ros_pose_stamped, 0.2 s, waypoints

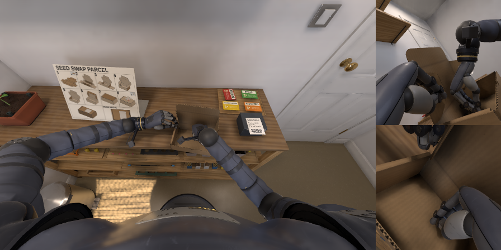R 460 -41 835, 0 1 -100, 98 17 0, 0, tips 12 50 120, 21 46 124, 2 48 123, -12 51 122, -27 53 109. L 475 63 933, 10 -83 -55, -7 55 -83, 0, tips 12 -49 121, 21 -47 124, 5 -52 125, -13 -51 122, -28 -53 109. Base. Head 0 56. Camera 119 1 1467, 56 0 -83, 0 -100 0
right_pose: {position: {x: 0.4597, y: -0.0412, z: 0.8354}, orientation: {x: -0.642, y: -0.766, z: -0.003, w: 0.002}}
right_gripper: {position: 0.0000}
right_thumb: {thumb_x: 0.0123, thumb_y: 0.0502, thumb_z: 0.1204}
right_index: {index_x: 0.0206, index_y: 0.0459, index_z: 0.1235}
right_middle: {middle_x: 0.0022, middle_y: 0.0483, middle_z: 0.1233}
right_ring: {ring_x: -0.0125, ring_y: 0.0509, ring_z: 0.1218}
right_little: {little_x: -0.0271, little_y: 0.0526, little_z: 0.1092}
left_pose: {position: {x: 0.4749, y: 0.0635, z: 0.9335}, orientation: {x: -0.053, y: 0.879, z: -0.472, w: 0.026}}
left_gripper: {position: 0.0000}
left_thumb: {thumb_x: 0.0125, thumb_y: -0.0495, thumb_z: 0.1209}
left_index: {index_x: 0.0208, index_y: -0.0468, index_z: 0.1242}
left_middle: {middle_x: 0.0051, middle_y: -0.0524, middle_z: 0.1253}
left_ring: {ring_x: -0.0127, ring_y: -0.0506, ring_z: 0.1215}
left_little: {little_x: -0.0277, little_y: -0.0531, little_z: 0.1093}
base: {forward: 0.0000, left: 0.0000, turn_left: 0.000}
head: {pan: 0.001, tilt: 0.976}

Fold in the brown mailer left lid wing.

right_pose: {position: {x: 0.4572, y: -0.0424, z: 0.8258}, orientation: {x: -0.642, y: -0.766, z: 0.003, w: 0.006}}
right_gripper: {position: 0.0002}
right_thumb: {thumb_x: 0.0201, thumb_y: 0.0773, thumb_z: 0.1032}
right_index: {index_x: 0.0189, index_y: 0.0286, index_z: 0.1144}
right_middle: {middle_x: 0.0052, middle_y: 0.0401, middle_z: 0.1195}
right_ring: {ring_x: -0.0125, ring_y: 0.0513, ring_z: 0.1220}
right_little: {little_x: -0.0270, little_y: 0.0527, little_z: 0.1092}
left_pose: {position: {x: 0.4750, y: 0.0575, z: 0.9335}, orientation: {x: -0.088, y: 0.870, z: -0.482, w: 0.044}}
left_gripper: {position: 0.0010}
left_thumb: {thumb_x: 0.0208, thumb_y: -0.0791, thumb_z: 0.1015}
left_index: {index_x: 0.0189, index_y: -0.0285, index_z: 0.1136}
left_middle: {middle_x: 0.0053, middle_y: -0.0412, middle_z: 0.1188}
left_ring: {ring_x: -0.0127, ring_y: -0.0505, ring_z: 0.1215}
left_little: {little_x: -0.0275, little_y: -0.0538, little_z: 0.1093}
base: {forward: -0.0004, left: 0.0000, turn_left: 0.000}
head: {pan: 0.013, tilt: 0.973}
